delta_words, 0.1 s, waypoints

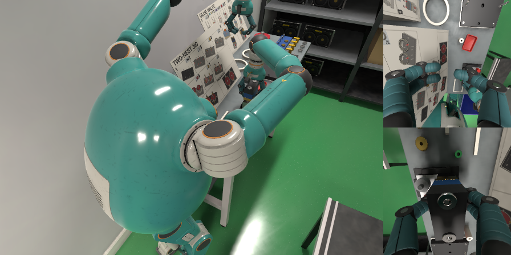R 231 693 898, -1 100 0, -86 -1 51, 32, tips 0 -24 145, 12 24 146, -12 24 146. L 193 508 1097, -1 100 -1, 85 0 -52, 22, tips 0 20 129, 12 -19 130, -12 -19 130. Base. Camera 1619, -3 70 71, 100 4 0

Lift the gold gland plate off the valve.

R up 8 tipaway 0 close 15t500527489i500479493m500479493 L near 1 close 1t500500500i500500500m500500500 B499500500
